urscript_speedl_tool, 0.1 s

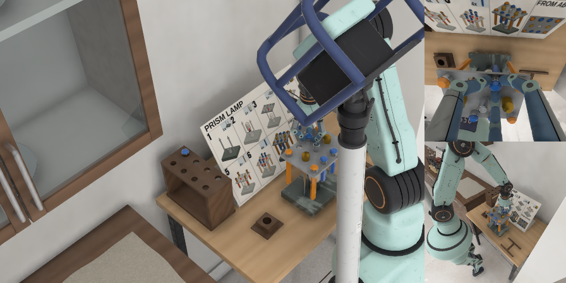R 190 1259 1296, 0 100 0, 96 0 29, 18, tips 0 -16 146, 15 9 146, -16 9 146. Base. Camera 2231, -6 70 72, 100 9 0

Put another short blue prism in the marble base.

speedl(in_tool([0.000, 0.000, 0.000, 0.00, 0.00, 0.00]), a=5)
rq_move(218)
set_thumb([0.000, -0.037, 0.006])
set_index([0.042, 0.025, 0.011])
set_middle([-0.041, 0.026, 0.011])
set_base([0.000, 0.000, 0.00])
